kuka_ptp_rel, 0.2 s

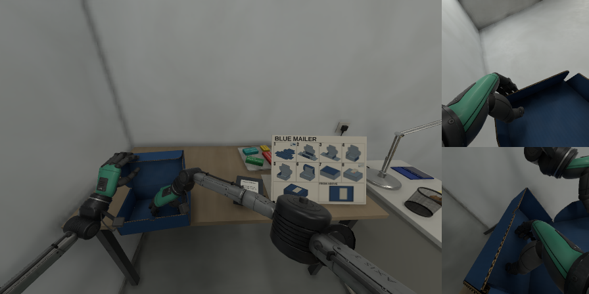R joints 75 -2 -79 48 88 -50 -56, 562 157 767, 17 2 -99, -4 100 1, 72, tips 10 6 124, 21 95 125, 4 91 125, -12 93 122, -28 94 107. L joints 20 45 -23 93 44 30 5, 632 259 957, 92 -35 -18, -18 2 -98, 34, tips 15 -24 125, 21 -72 126, 4 -72 125, -12 -74 120, -27 -73 109. Torso joints 215. Base. Camera 161 -9 1289, 86 -9 -50, -9 -100 1

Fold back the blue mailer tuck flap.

R: PTP_REL {A1 -0.01, A2 -0.06, A3 0.04, A4 -0.15, A5 0.05, A6 -0.02, A7 -0.12}
R: GRIP(73.5)
L: PTP_REL {A1 -7.75, A2 0.64, A3 10.49, A4 11.34, A5 6.54, A6 -13.76, A7 -4.76}
L: GRIP(40.7)
L: SET_thumb({thumb_x -0.2, thumb_y 3.3, thumb_z -1.3})
L: SET_index({index_x -0.9, index_y -5.0, index_z -0.9})
L: SET_middle({middle_x -0.2, middle_y -3.6, middle_z -0.6})
L: SET_ring({ring_x 0.1, ring_y -2.8, ring_z 0.2})
L: SET_little({little_x -0.1, little_y -3.2, little_z 0.4})
